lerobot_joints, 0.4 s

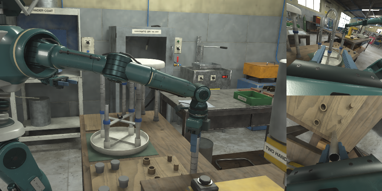R joints 73 77 -97 42 -74 72 -135, 347 -719 189, 0 0 -100, 99 12 0, 27. L joints 69 59 -102 90 12 54 -128, 458 143 292, 12 -99 0, -99 -12 0, 56. Torso joints 448. Base. Camera -476 -1082 607, 78 58 -25, 60 -80 2
{"right_j1.pos": 73.5, "right_j2.pos": 77.4, "right_j3.pos": -97.5, "right_j4.pos": 41.6, "right_j5.pos": -74.2, "right_j6.pos": 71.8, "right_j7.pos": -135.1, "right_grip.pos": 24, "left_j1.pos": 68.9, "left_j2.pos": 59.0, "left_j3.pos": -102.3, "left_j4.pos": 90.3, "left_j5.pos": 12.3, "left_j6.pos": 54.0, "left_j7.pos": -128.3, "left_grip.pos": 51, "t1.pos": 447.8, "forward.pos": 0.0, "left.pos": 0.0, "turn_left.pos": 0.0}

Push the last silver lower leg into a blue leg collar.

{"right_j1.pos": 78.0, "right_j2.pos": 79.8, "right_j3.pos": -96.1, "right_j4.pos": 44.8, "right_j5.pos": -78.5, "right_j6.pos": 75.9, "right_j7.pos": -133.2, "right_grip.pos": 0, "left_j1.pos": 68.9, "left_j2.pos": 59.1, "left_j3.pos": -102.3, "left_j4.pos": 90.3, "left_j5.pos": 12.3, "left_j6.pos": 54.0, "left_j7.pos": -128.3, "left_grip.pos": 51, "t1.pos": 447.9, "forward.pos": 0.0, "left.pos": 0.0, "turn_left.pos": 0.0}
